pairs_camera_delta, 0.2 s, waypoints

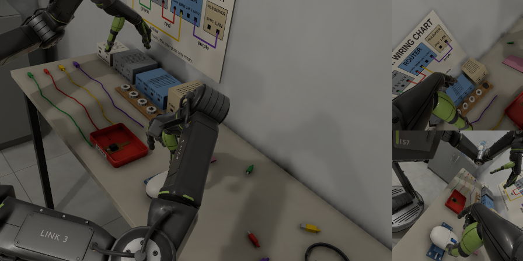R -78 57 824, -12 78 61, -63 -53 56, 45, tips 16 6 124, 15 88 125, 6 44 73, -10 41 63, -22 40 57. L -194 -242 1022, -12 79 60, -87 20 -44, 96, tips 15 12 123, 21 -106 124, 4 -106 125, -13 -107 122, -28 -104 102. Base. Camera 685, 12 -79 -60

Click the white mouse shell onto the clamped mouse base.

R: position x=-2 y=-13 z=-14 rotation rx=-0.1 ry=-0.1 rz=+0.1 grip=-1 thumb thumb_x=+0 thumb_y=+0 thumb_z=+0 index index_x=+0 index_y=+0 index_z=+0 middle middle_x=+0 middle_y=+0 middle_z=+1 ring ring_x=+0 ring_y=+0 ring_z=+1 little little_x=+0 little_y=+0 little_z=+2 | L: position x=+0 y=+0 z=+0 | base forward=+0 left=+0 turn_left=+0.0
